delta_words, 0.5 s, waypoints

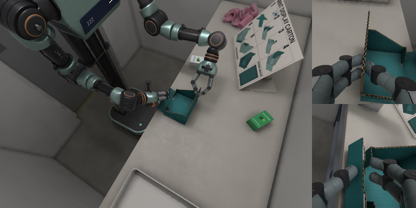R -24 727 422, 67 59 46, 75 -52 -41, 17, tips 0 -18 145, 12 17 146, -12 15 145. L 136 655 378, -34 64 -69, -89 1 45, 0, tips 0 7 145, 12 -7 146, -12 -8 146. Base. Camera 796, -9 89 45, 100 10 0

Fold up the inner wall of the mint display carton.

R left 8 down 17 near 4 tipnear 12 tipright 22 open 50t500473500i500527501m500530502 L left 1 down 3 tipaway 0 open 1t500483491i500516492m500518490 B500500500
